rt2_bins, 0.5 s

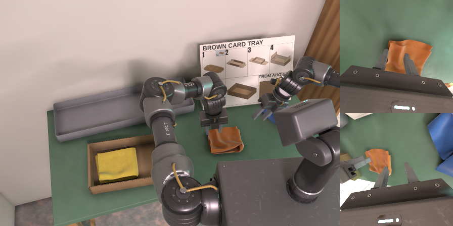R 565 -102 95, -6 43 -90, 19 -88 -43, 43. L 541 89 44, 0 -9 -100, 4 -100 9, 42. Base. Camera -242 295 1203, 61 -2 -79, -6 -100 -2

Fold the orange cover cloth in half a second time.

0 128 128 128 128 128 128 155 108 89 128 141 128 128 149 128 128 128
